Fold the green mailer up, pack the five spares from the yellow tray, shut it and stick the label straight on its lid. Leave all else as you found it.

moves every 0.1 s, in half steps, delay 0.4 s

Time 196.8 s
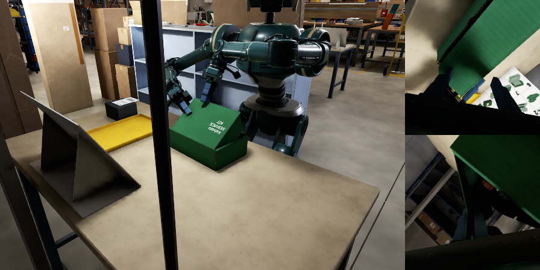C526 R490603499540525412539582541007e462583621 L504596507467589467479459411073e561539462

R511518509480498516500 L501530501
R507512507484498512500 L504518504
R504508504490500507500 L505508506
L510502507501498499500
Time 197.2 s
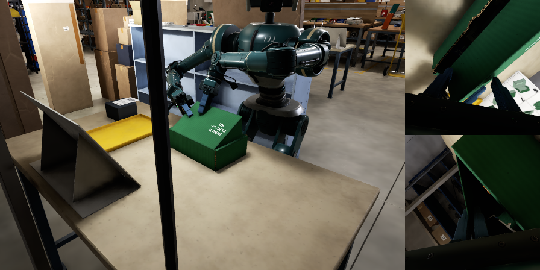C526 R492606500537518409529591530008e467589624 L502605505468589466479459411074e561544462

L511500512503500497500
L511498512506500497500
R501498501499498499503 L510500510
R503498500 L505502506503498497500
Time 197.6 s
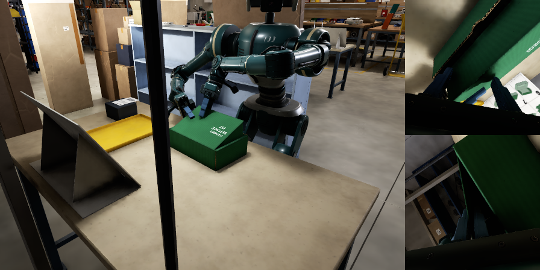C526 R492608500536515408524594525008e471594626 L504607506468589466479458412074e560545462

R500498500499500499509
R500500500
hold
R500502500
